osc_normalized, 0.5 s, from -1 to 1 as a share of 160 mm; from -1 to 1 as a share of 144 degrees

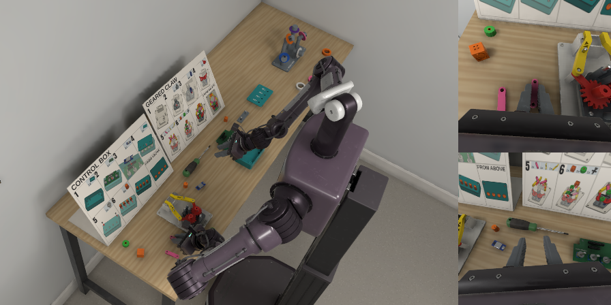R 434 -216 120, 69 16 -70, 23 -97 0, 32. L 401 167 18, 68 -5 -73, -7 -100 0, 11. Base. Camera 35 914 1674, 18 -58 -79, -88 -45 13

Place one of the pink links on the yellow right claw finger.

[0.000, 0.000, 0.000, 0.000, 0.000, 0.000, 0.43, 0.018, -0.057, 0.232, 0.000, -0.002, -0.038, 0.99, 0.000, 0.000, 0.000]
